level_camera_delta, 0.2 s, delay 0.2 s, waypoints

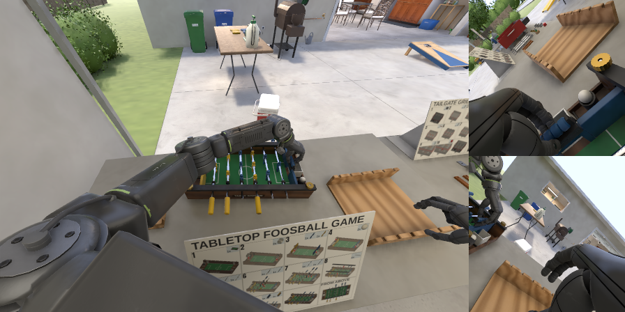R 471 392 139, 1 91 41, 2 -41 91, 46, tips 13 10 104, 20 68 105, 5 69 105, -8 34 55, -18 32 50. L 243 510 424, 0 100 0, -100 0 0, 9, tips 12 -28 104, 19 -50 105, 6 -50 105, -8 -36 47, -18 -35 43. Base. Camera 609, 0 75 66, 100 0 0

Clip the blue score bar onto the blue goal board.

R500500500500500500501t500500500i500500500m499500500r500500500l500500500 L503512500500499500491t501489497i500504499m499506497r500500500l501501501 B500500500
